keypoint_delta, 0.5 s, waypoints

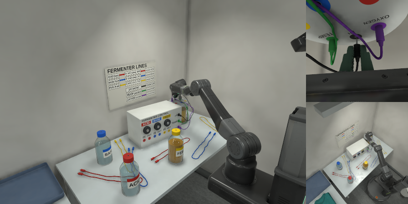R 198 540 1660, -11 70 70, -99 1 -17, 12. Base. Camera 1537, -1 33 94, 100 3 0

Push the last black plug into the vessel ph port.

R500500502489500497511500501 B500500500
